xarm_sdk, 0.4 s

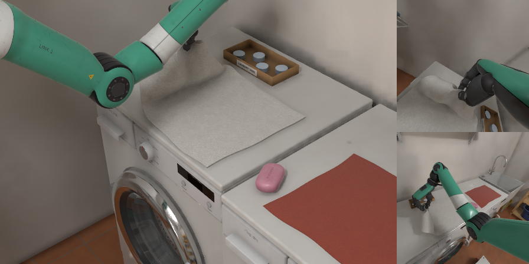R 697 162 168, 1 10 -100, 3 99 10, 0, tips 23 50 152, 30 70 155, 5 66 153. Camera -152 -1028 962, 48 64 -60, 79 -62 -4
arm.set_servo_cartesian([696.8, 161.6, 168.2, 174.3, 0.2, 178.5])
arm.set_gripper_position(0)
arm.move_thumb(22.8, 49.6, 152.2)
arm.move_index(30.1, 70.4, 155.2)
arm.move_middle(5.5, 65.5, 153.4)

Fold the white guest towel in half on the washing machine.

arm.set_servo_cartesian([697.7, 98.2, 170.1, 170.3, -0.2, 178.5])
arm.move_thumb(24.8, 75.7, 141.1)
arm.move_index(28.9, 49.6, 146.9)
arm.move_middle(6.3, 58.7, 150.1)
